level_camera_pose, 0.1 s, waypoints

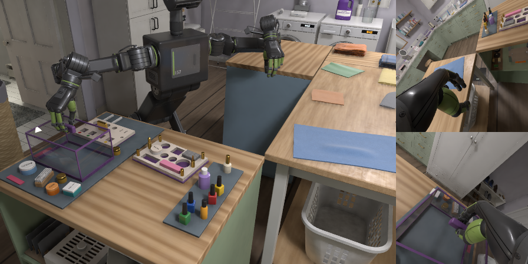R -447 548 974, 0 100 0, -47 0 -88, 10, tips 15 34 124, 23 59 125, 7 59 126, -9 41 58, -21 40 53. L 325 494 1398, 0 100 -1, -18 1 98, 32, tips 15 -23 124, 24 -70 125, 7 -70 125, -10 -41 66, -21 -39 60. Base. Camera 698, 0 50 87, 100 -1 0
R388637494500600500453500412010t500500500i500500500m500500500r500500500l500500500 L581623600500600499482501598032t500500500i500500500m500500500r500500500l500500500 B500500500

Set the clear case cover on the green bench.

R388635493500600500453500412000t504530486i497483493m498482491r500500499l500501499 L581624600500600500481500598032i500501500m500501500
